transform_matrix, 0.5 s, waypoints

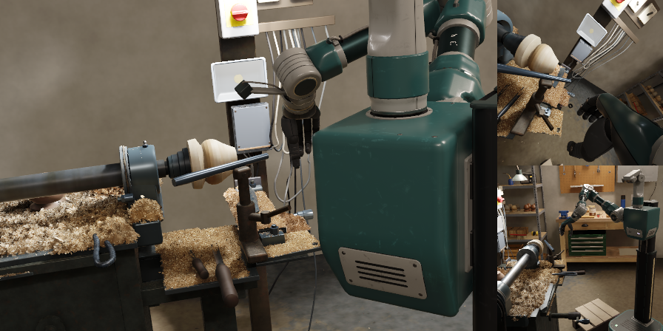R 432 -356 1092, 4 -6 -100, 53 -84 8, 52, tips 15 14 124, 21 80 125, 4 80 126, -13 81 122, -27 83 109. Camera -281 764 1459, 57 -77 -27, -81 -57 -9
matrix: 0.845 0.534 0.040 0.432 0.536 -0.842 -0.065 -0.356 -0.001 0.076 -0.997 1.092; gripper: 0.052; thumb: 0.015 0.014 0.124; index: 0.021 0.080 0.125; middle: 0.004 0.080 0.126; ring: -0.013 0.081 0.122; little: -0.027 0.083 0.109

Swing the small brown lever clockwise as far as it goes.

done
